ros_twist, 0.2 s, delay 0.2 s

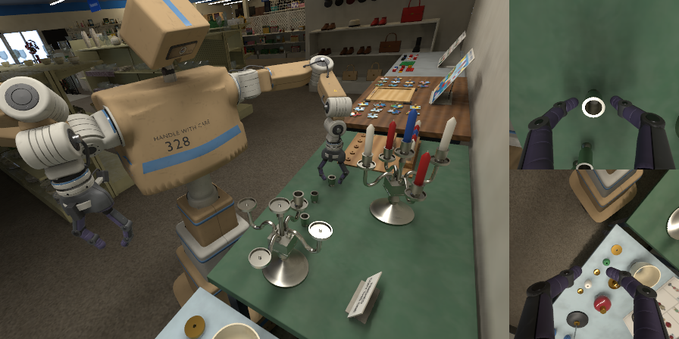R 288 -325 262, 0 0 -100, 62 78 0, 36, tips 0 -27 146, 0 26 146. L 302 449 26, 0 0 -100, 96 28 0, 48, tips 0 33 146, 0 -32 147. Base. Camera 799 -281 637, -70 49 -53, 63 77 -12

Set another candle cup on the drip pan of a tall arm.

right_twist: {linear: {x: 0.000, y: 0.000, z: 0.000}, angular: {x: 0.00, y: 0.00, z: 0.00}}
right_gripper: {position: 0.036}
right_thumb: {thumb_x: 0.000, thumb_y: 0.000, thumb_z: 0.000}
right_index: {index_x: 0.000, index_y: 0.000, index_z: 0.000}
left_twist: {linear: {x: 0.006, y: -0.007, z: 0.002}, angular: {x: 0.00, y: 0.00, z: 0.00}}
left_gripper: {position: 0.049}
left_thumb: {thumb_x: 0.000, thumb_y: 0.000, thumb_z: 0.000}
left_index: {index_x: 0.000, index_y: 0.000, index_z: 0.000}
cmd_vel: {linear: {x: 0.000, y: 0.000}, angular: {z: 0.00}}
